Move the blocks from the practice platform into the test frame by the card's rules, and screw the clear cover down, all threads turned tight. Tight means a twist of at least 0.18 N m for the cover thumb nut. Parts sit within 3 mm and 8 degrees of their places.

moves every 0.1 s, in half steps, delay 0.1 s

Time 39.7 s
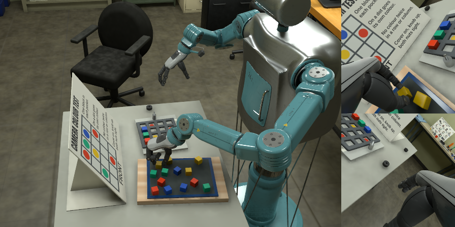C537 R506738629510599503405511471096t515488623i521606624m504606625e565717688 L490745504500600500599500487008t515471625i516439626m506456573e572687456

L500498500t501484495i502515495m500500497
L500490500m500500497e498486498
L498476502m500500497
L495462517m500500497
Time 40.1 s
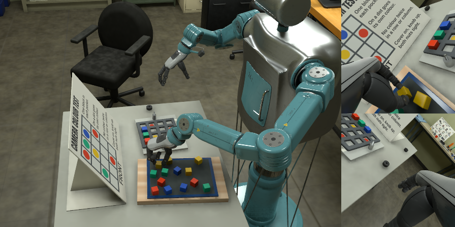C537 R506738629510599503405511471096t515488623i521606624m504606625e565717688 L490743504500600500599500487007t515470624i515439626m506456570e572684456

L490456536500498498500
L483466564500490498500m500500497
L475482590500484500500
L471494602500482500500t502485496m500500497
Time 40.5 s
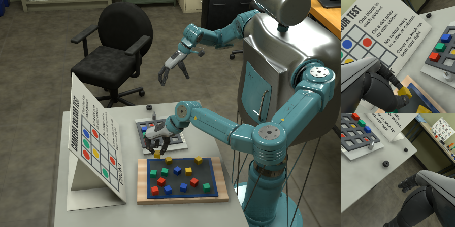C537 R506738629510599503405511471096t515488623i521606624m504606625e565717688 L488736514501600500600499492007t515470624i515439626m507456566e563683463

L471500604498482500500e433504583
L471500602498480500500e437500590
L471500602500480500500m500499498e444502597
L471500604500482502500e451504602
